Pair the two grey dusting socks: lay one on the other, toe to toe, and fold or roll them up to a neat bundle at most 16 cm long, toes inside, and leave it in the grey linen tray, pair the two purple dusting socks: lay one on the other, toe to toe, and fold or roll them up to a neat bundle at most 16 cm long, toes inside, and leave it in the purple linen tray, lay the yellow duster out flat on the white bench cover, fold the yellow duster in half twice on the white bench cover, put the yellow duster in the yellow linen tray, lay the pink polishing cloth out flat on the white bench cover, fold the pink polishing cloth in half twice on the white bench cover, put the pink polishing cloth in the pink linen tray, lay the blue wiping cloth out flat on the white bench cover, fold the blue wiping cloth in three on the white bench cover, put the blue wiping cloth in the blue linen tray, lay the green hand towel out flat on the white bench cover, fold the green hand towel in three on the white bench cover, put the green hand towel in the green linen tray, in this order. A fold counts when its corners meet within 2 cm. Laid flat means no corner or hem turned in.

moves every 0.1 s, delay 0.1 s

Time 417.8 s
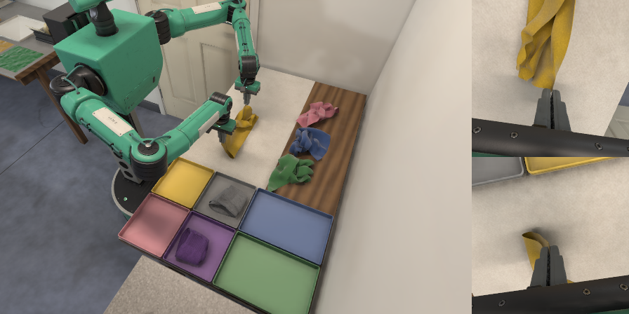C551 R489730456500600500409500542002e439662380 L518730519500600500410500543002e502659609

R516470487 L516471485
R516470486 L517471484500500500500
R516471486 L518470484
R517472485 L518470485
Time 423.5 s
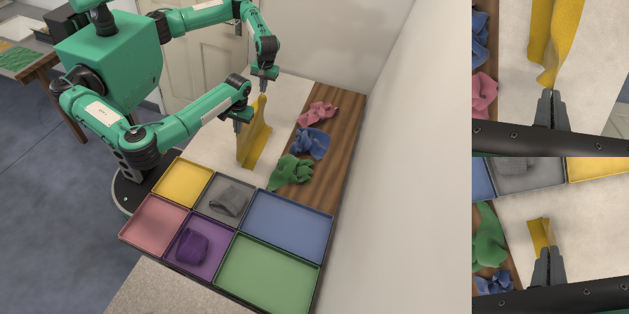C551 R503702443500600501410500543002e437647378 L532702504500600500410500543002e509648595

R475518511 L473519512
R475518510 L474519512
R476518510 L475518510
R477518510 L476517509
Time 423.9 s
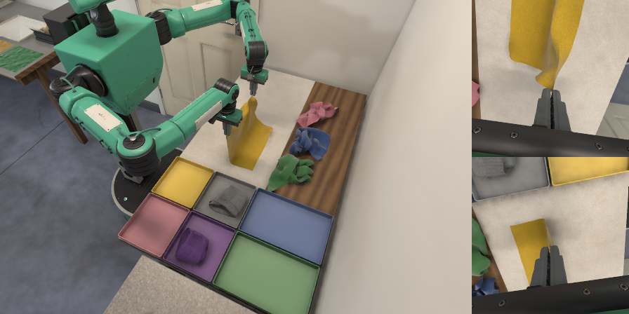C551 R492712449500600501410500543002e435652375 L521711510500600500410500543002e506652602

R477517510 L477517509
R476517511 L478517510
R477516511 L479516510
R479514509 L480515510e496504508
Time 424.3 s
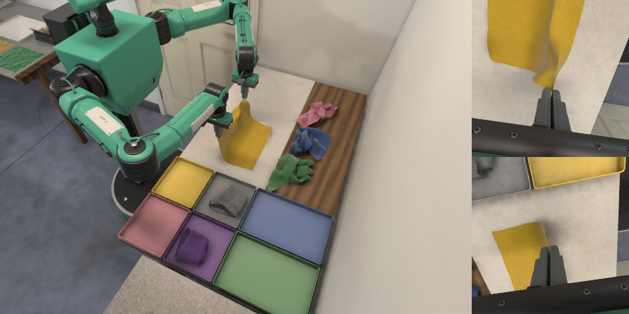C551 R484718453500600501410500543002e434655374 L513718513500600500410500543002e504655605

R481513507 L481514509
R483512507 L483512508
R485511506 L485511507
R487509505 L487509506
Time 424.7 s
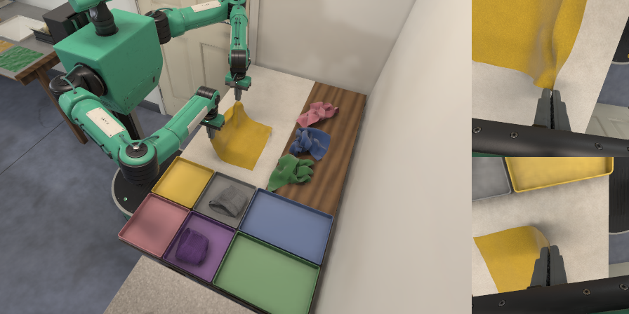C551 R476725457500600501410500543002e434659374 L505725518500600500410500543002e501657610

R489508504 L489507504
R491506503 L491505502
hold
R498500500 L498500500
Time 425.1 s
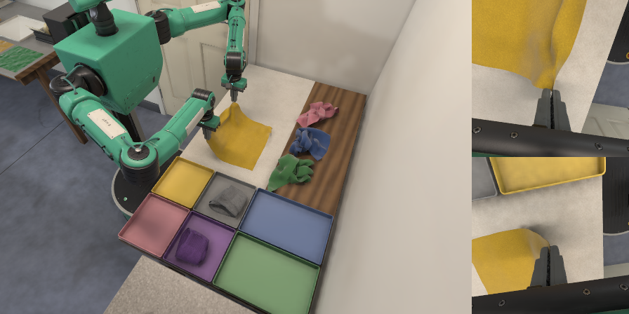C551 R472728458500600501410500543002e434660374 L501728519500600500410500543002e501658611

hold
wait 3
R494499501 L494499501
R489500502 L489499503
R485500503 L485499505
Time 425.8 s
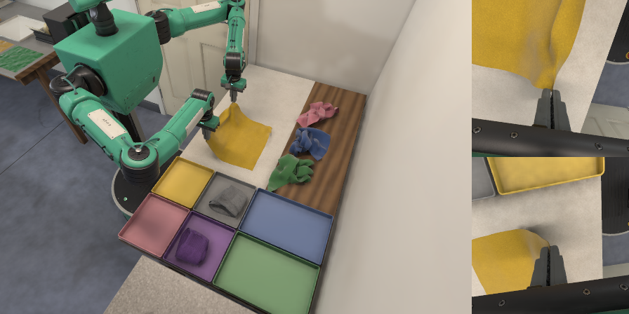C551 R471728459500600501409500543002e434661374 L500728519500600500410500543002e501658611

R482500504 L482499505
R480501505 L480500506
R479501506 L479501506
R479500506e500499500 L480501506
